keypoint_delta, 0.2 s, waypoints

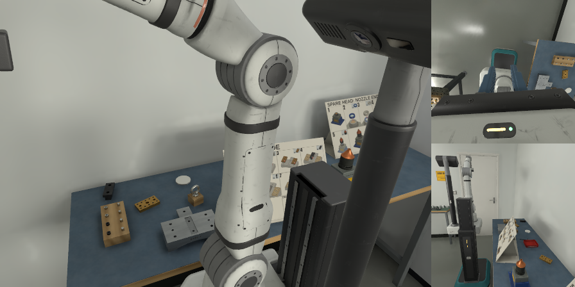R -251 144 269, -11 99 -7, -54 0 84, 28. Base. Camera 806, 0 47 88, 100 0 0

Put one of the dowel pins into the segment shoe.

R491515516501500500501500500 B500500500
